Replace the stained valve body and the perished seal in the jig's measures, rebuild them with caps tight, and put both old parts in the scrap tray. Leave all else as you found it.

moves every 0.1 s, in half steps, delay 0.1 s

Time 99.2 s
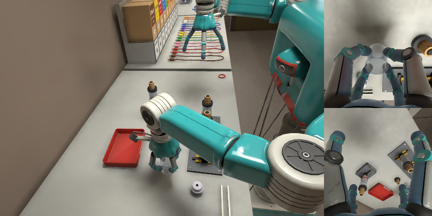C538 R533575433500600500483500401126t500427623i572500623m500572623r428500623e559551494 L491626342500600500447500585031t500521623i523500623m500477623r479500623e546570294

Lt501484492m504525487
Lt501484492m504525487
L502498500t501484492m504525486
L502502500t501484492m504525486r520500490
L502506500t501484492m504525486
L500510498t501484492m505525487
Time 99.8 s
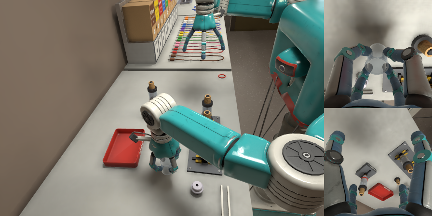C538 R533575433500600500483500401126t500427623i572500623m500572623r428500623e559551494 L491627342500600500447500585031t500521623i523500623m500477623r479500623e546570294

L500510498t501484492m505525487
L502510500t501484492m505525487
L502506500t501484492m505525487
L502504498t501484492m505525486
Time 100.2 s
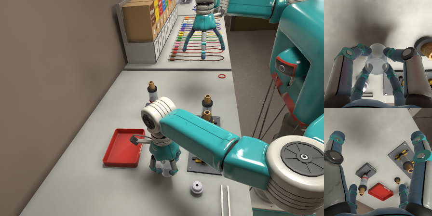C538 R533575433500600500483500401126t500427623i572500623m500572623r428500623e559551494 L491629342500600500447500585031t500521623i523500623m500477623r479500623e546571294

Lt501484492m505525486
Lt501484492m505525487
Lt501484492m505525487
L502498500t501484492m505525487
Lt501484492m505525487r520500491
Lt501484492m505525487
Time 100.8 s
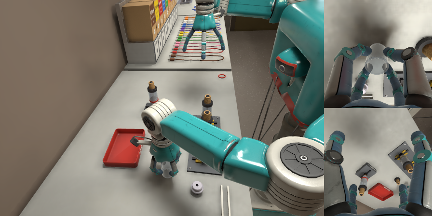C538 R533575433500600500483500401126t500427623i572500623m500572623r428500623e559551494 L491630341500600500447500585031t500521623i523500623m500477623r479500623e546571294

Lt501484492m505525487
L502498500t501484492m505525487
Lt501484492m505525487
Lt501484492m505525487
Lt501484492m505525487
Lt501484492m505525487r519500491
Lt500491496i486500494m503513494r510500496
Lt500499500i499500500m500501500r501500500
Lt500502500i501500500m500499500r499500500
Lt500503500i502500500m500498500r498500500
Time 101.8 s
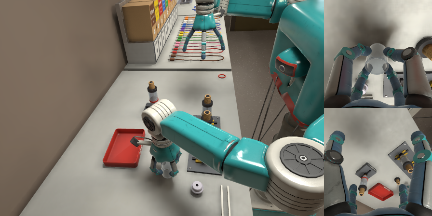C538 R533575433500600500483500401126t500427623i572500623m500572623r428500623e559551494 L491630341500600500447500585033t500522623i525500623m500476623r478500623e546572294

Lt500503500i503500500m500497500r497500500
Lt500507500i507500500m500493500r491500500
Lt500509500i508500500m500492500r490500500
Li505500500
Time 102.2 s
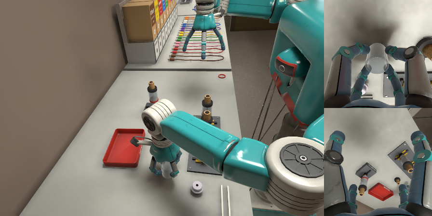C538 R533575433500600500483500401126t500427623i572500623m500572623r428500623e559551494 L491630341500600500447500585044t500528623i530500623m500471624r472500623e546572294

hold
hold
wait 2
L502490500
L502480500
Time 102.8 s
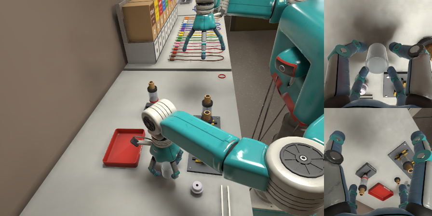C538 R533575433500600500483500401126t500427623i572500623m500572623r428500623e559551494 L491630341500600500447500585054t500534623i533500623m500466623r466500623e546571294

L502468500
L504460501
L502450498
L500444498
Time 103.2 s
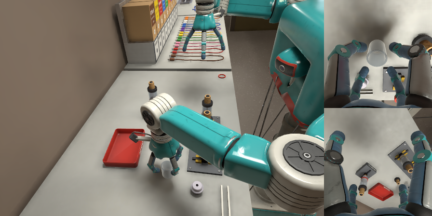C538 R533575433500600500483500401126t500427623i572500623m500572623r428500623e559551494 L492623342500600500447500585054t500534623i533500623m500466623r466500623e546568294

L502434500
L508424503
L515422505
L527430507
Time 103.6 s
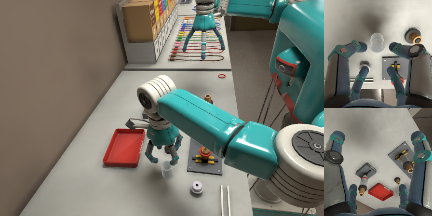C538 R533575433500600500483500401126t500427623i572500623m500572623r428500623e559551494 L492609342500600500447500584054t500534623i533500623m500466623r466500623e546561293

L549452512
L568476517
L578492521
L575496522e518490479
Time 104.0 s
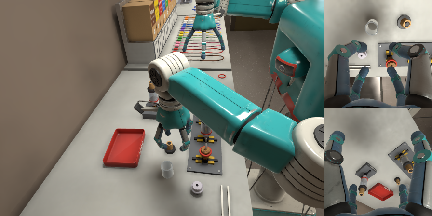C538 R533575433500600500483500401126t500427623i572500623m500572623r428500623e559551494 L503601345500600500447500585054t500534623i533500623m500466623r466500623e550558289

L575500522
L574506520
L559526514
L537546508
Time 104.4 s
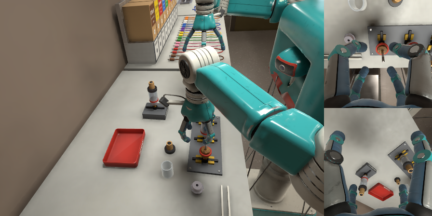C538 R533575433500600500483500401126t500427623i572500623m500572623r428500623e559551494 L519603349500600500447500585054t500534623i533500623m500466623r466500623e553558285

L518556501
L506554499
L502546498
L502538498
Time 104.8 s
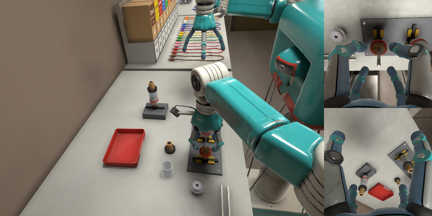C538 R533575433500600500483500401126t500427623i572500623m500572623r428500623e559551494 L522615350500600500446500584054t500534623i533500623m500466623r466500623e553563284

L502528498
L502520498
L502508500
hold
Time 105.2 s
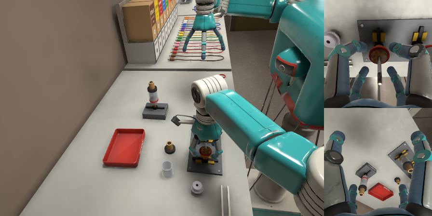C538 R533575433500600500483500401126t500427623i572500623m500572623r428500623e559551494 L522621349500600500447500585054t500534623i533500623m500466623r466500623e554566284

hold
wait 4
L500494498
hold
hold
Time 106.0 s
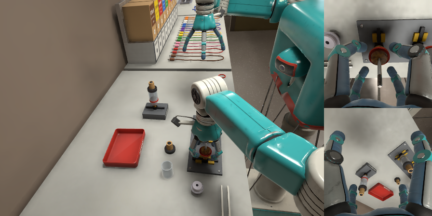C538 R533575433500600500483500401126t500427623i572500623m500572623r428500623e559551494 L522621349500600500447500585054t500534623i533500623m500466623r466500623e554565284

hold
L504504503
L503510505
L504512503
L504512501
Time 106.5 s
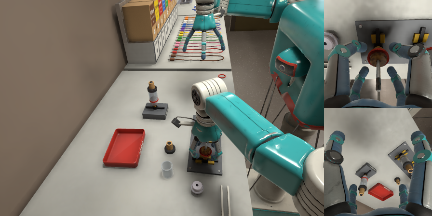C538 R533575433500600500483500401126t500427623i572500623m500572623r428500623e559551494 L522623350500600500447500584054t500534623i533500623m500466623r466500623e553567284

L504506501
L502500500
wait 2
Lt500496500i495500500m500505500r505500500
L502496500t500488500i487500500m500513500r513500500
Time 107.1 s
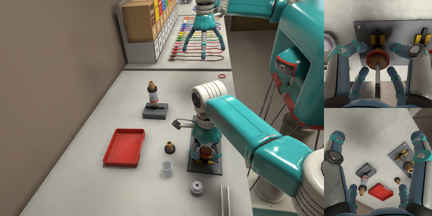C538 R533575433500600500483500401126t500427623i572500623m500572623r428500623e559551494 L523625350500600500447500585054t500534623i533500623m500466623r466500623e553567284

Lt500488500i487500500m500513500r513500500
Lt500497500i497500499m500504499r503500499
Lt500495498i492500497m500508497r508500497
Lt500492496i487500494m500513494r513500494
